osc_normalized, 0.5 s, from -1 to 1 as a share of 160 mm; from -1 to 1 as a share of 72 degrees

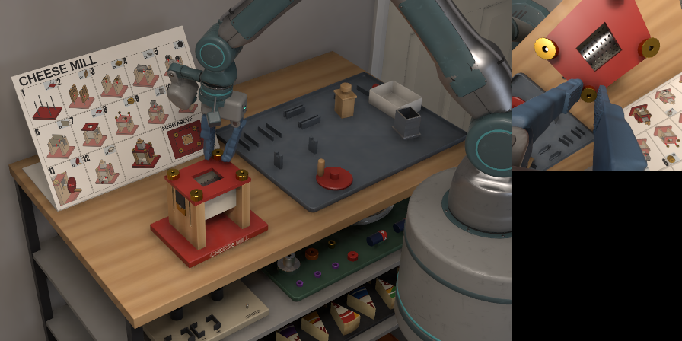R 486 334 156, 7 5 -100, 78 62 9, 24. Base. Camera -759 1073 1165, 67 -45 -59, -56 -83 1

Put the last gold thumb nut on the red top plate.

[0.020, -0.024, 0.000, -0.004, 0.004, -0.349, 1.00, 0.000, 0.000, 0.000]
